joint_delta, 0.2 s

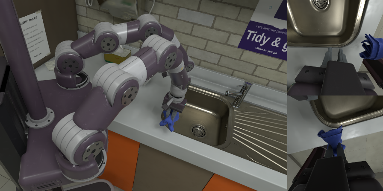R joints -28 48 17 77 0 37 -16, 477 35 129, 0 0 -100, 70 -71 0, 15. L joints -3 60 5 71 2 44 -48, 565 159 117, -3 -2 -100, -76 -65 3, 22. Torso joints 880. Base. Camera 76 -513 833, 30 68 -67, 94 -32 11

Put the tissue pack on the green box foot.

R500499500501498500506493 L501499501502501498498500 B501499481
